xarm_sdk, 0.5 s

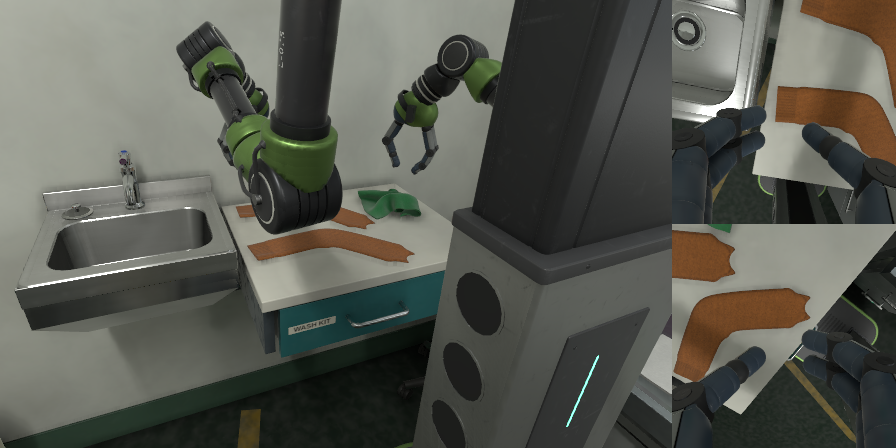R 360 -104 1052, 8 0 -100, -76 -65 -6, 29, tips 0 -24 146, 12 23 146, -12 23 146. L 491 215 1052, 21 0 -98, 10 -99 2, 29, tips 0 24 146, 12 -23 147, -12 -23 147. Base. Camera -356 392 1337, 81 -37 -46, -40 -91 4
right.set_servo_cartesian([360.0, -103.6, 1051.8, -176.3, -3.1, -49.8])
right.set_gripper_position(198)
right.move_thumb(0.0, -23.8, 145.7)
right.move_index(11.5, 22.7, 146.4)
right.move_middle(-11.5, 22.7, 146.4)
left.set_servo_cartesian([490.5, 215.1, 1051.5, 178.6, -11.8, 6.3])
left.set_gripper_position(196)
left.move_thumb(0.0, 23.6, 145.5)
left.move_index(11.5, -22.6, 146.5)
left.move_middle(-11.5, -22.6, 146.5)
base.move(0.0, 0.0, 0.0)

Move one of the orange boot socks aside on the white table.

right.set_servo_cartesian([360.2, -103.3, 999.9, -176.2, -3.1, -49.9])
right.set_gripper_position(202)
right.move_thumb(0.0, -24.1, 145.7)
right.move_index(11.5, 23.0, 146.5)
right.move_middle(-11.5, 23.0, 146.5)
left.set_servo_cartesian([490.7, 215.3, 999.3, 178.6, -11.8, 6.3])
left.move_thumb(0.0, 23.8, 145.6)
left.move_index(11.5, -22.9, 146.6)
left.move_middle(-11.5, -22.9, 146.6)
